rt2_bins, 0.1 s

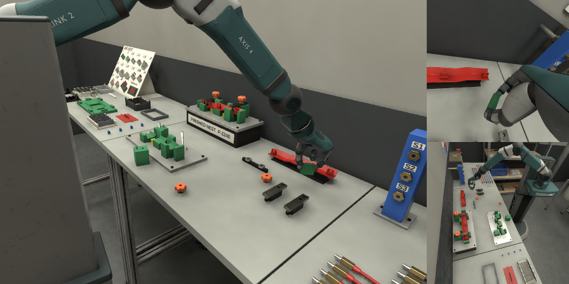R -98 -680 77, 20 -8 -98, -52 -85 -3, 17, tips 15 25 124, 15 68 125, 6 45 63. Base. Camera -526 -104 445, 78 -47 -42, -51 -86 3

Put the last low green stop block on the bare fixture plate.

0 132 132 131 135 133 140 250 128 128 128 128 128 128 128 128 128 128 128 128
